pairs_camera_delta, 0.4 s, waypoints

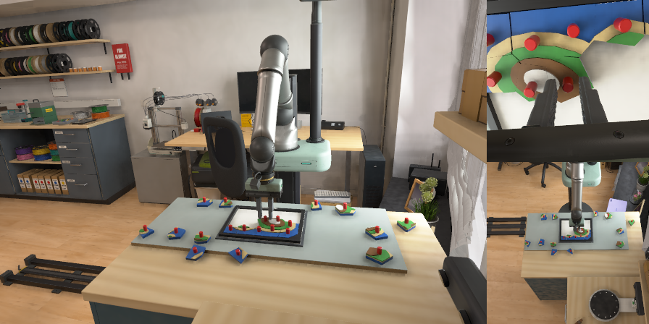R 71 172 1020, 7 95 32, -97 -2 26, 23. Base. Camera 544, -6 -95 -31

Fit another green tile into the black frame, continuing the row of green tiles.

position x=+21 y=-25 z=-2 rotation rx=-0.2 ry=-2.7 rz=-0.9 | base forward=+0 left=+0 turn_left=+0.0
